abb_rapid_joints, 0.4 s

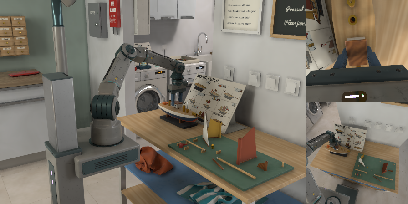R joints -49 55 -53 77 45 69 81, 632 205 120, -1 1 -100, -100 -2 1, 45. Torso joints 554. Camera -511 -1269 671, 53 80 -28, 83 -55 0
MoveAbsJ [-48.5,55.0,-52.8,77.4,44.8,69.5,80.8], vmax, fine, tool0;
g_MoveTo 44.8;
Set_torso [553.6];

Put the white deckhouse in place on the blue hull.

MoveAbsJ [-47.8,55.6,-52.4,76.4,45.0,69.6,80.9], vmax, fine, tool0;
g_MoveTo 34.8;
